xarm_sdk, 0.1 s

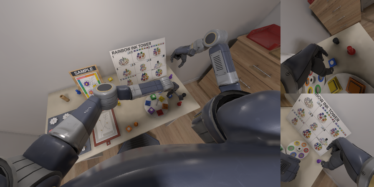R 501 -377 222, 0 1 -100, 91 42 0, 30, tips 15 16 124, 15 78 125, 7 44 74, -10 40 66, -22 39 59. L 376 -338 46, 1 -2 -100, -40 92 -2, 31, tips 15 -15 124, 16 -78 125, 6 -43 74, -10 -40 66, -21 -39 60. Base. Head -15 60. Camera 98 -21 662, 48 -13 -87, -26 -96 0
right.set_servo_cartesian([501.2, -377.1, 222.3, 179.9, -0.3, 114.9])
right.set_gripper_position(268)
right.move_thumb(14.8, 15.5, 123.9)
right.move_index(14.7, 78.1, 125.4)
right.move_middle(6.5, 43.6, 74.1)
right.move_ring(-10.1, 40.4, 66.3)
right.move_little(-21.7, 38.8, 59.3)
left.set_servo_cartesian([375.8, -338.4, 45.8, -179.0, -0.1, -156.3])
left.set_gripper_position(271)
left.move_thumb(15.5, -14.9, 123.9)
left.move_index(15.5, -77.8, 125.3)
left.move_middle(5.8, -43.3, 74.1)
left.move_ring(-9.8, -40.4, 65.9)
left.move_little(-21.1, -39.5, 59.9)
base.move(0.0, 0.0, 0.0)
head.move(-15.4, 60.0)

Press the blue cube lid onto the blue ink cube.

right.set_servo_cartesian([501.2, -376.8, 222.3, 179.9, -0.2, 114.9])
right.set_gripper_position(273)
right.move_index(14.8, 78.5, 125.4)
right.move_middle(6.5, 43.8, 73.8)
right.move_ring(-10.2, 40.6, 65.9)
right.move_little(-21.5, 38.7, 59.3)
left.set_servo_cartesian([378.4, -339.8, 38.7, -178.7, 0.0, -156.2])
left.set_gripper_position(270)
left.move_thumb(15.5, -15.0, 123.9)
left.move_index(15.7, -77.8, 125.2)
left.move_middle(5.8, -43.6, 73.6)
left.move_ring(-9.8, -40.4, 65.7)
left.move_little(-21.7, -39.6, 59.4)
base.move(0.0, -0.1, 0.0)
head.move(-15.3, 60.0)
